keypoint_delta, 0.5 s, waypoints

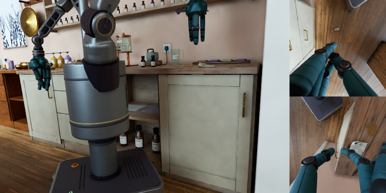R 320 -81 1274, -1 100 0, 28 0 96, 21, tips 0 -26 232, 37 163 208, 0 23 235, -37 156 213. L -831 186 1573, -9 100 3, -31 1 -95, 0, tips 0 -29 231, 37 -15 249, 0 -50 253, -37 -15 249. Camera 992, -1 20 98, 100 5 0

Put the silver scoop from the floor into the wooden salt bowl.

R500500500498500496501500505t500499500i500502499m500500500r500507493 L507572492501500502488499504t500469470i500500500m500525498r500499500
